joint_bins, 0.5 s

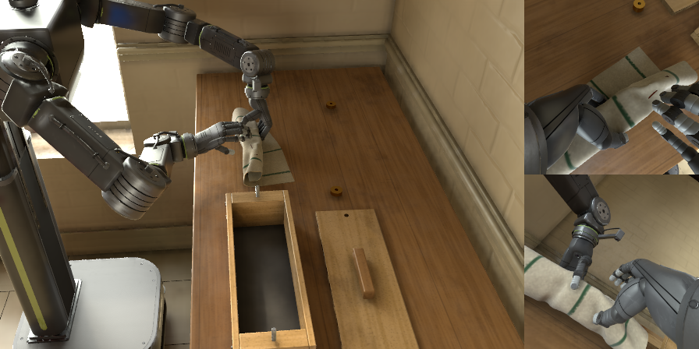R joints 57 36 -107 115 -48 -81 116, 503 -43 77, 80 22 -56, 57 2 82, 60, tips 13 3 105, 18 76 105, 3 76 105, -11 76 102, -23 78 91. L joints 68 21 -78 71 84 -75 57, 527 14 43, -63 -34 -69, -75 6 66, 25, tips 14 -10 104, 17 -53 105, 3 -42 107, -10 -42 102, -24 -75 92. Torso joints 739. Base. Camera 474 -1210 893, 6 78 -62, 100 -8 0

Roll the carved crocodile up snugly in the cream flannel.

120 124 143 111 128 145 128 188 128 128 128 128 128 128 128 128 128 128 128 128 128 128 128 128 128 128 128 128 128 128 31 128 128 128 128 128 128 128 128 128 128 128 128 128 128 128 128 128 128 128
